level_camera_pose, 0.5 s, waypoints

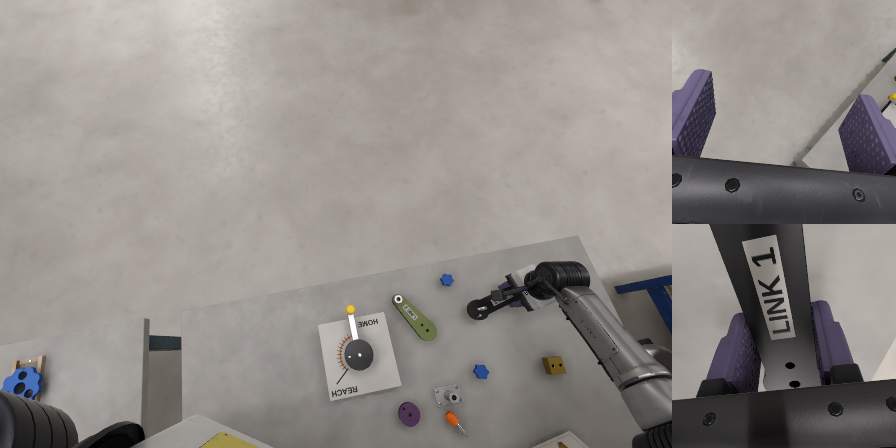R 463 825 125, -7 100 -3, -40 0 91, 40. L -381 111 214, 44 62 65, 70 21 -68, 94. Base. Head 20 69. Camera 898, 0 93 36, 100 0 0
R616706281493600497460500591040 L405528304544562565570521432094 B500500500 E500500

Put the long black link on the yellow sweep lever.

R571690272492600497470500595030
